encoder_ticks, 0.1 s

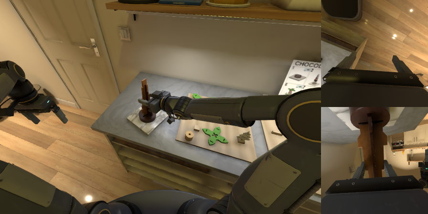R joints -24 22 1 114 130 19 -157, 514 61 1012, 63 71 -31, -75 67 0, 52. L joints 4 11 -25 78 -13 82 -28, 400 463 991, 0 0 -100, 0 100 0, 110. Torso joints 395. Base. Camera 53 -1 1412, 70 -2 -71, -3 -100 0
1772,2293,2055,3345,3531,2259,264,52,2088,2173,1758,2938,1900,2984,1734,110,395,0,0,2048

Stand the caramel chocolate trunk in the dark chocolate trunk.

1767,2294,2051,3345,3532,2260,265,47,2086,2173,1756,2937,1900,2986,1735,110,391,0,0,2048
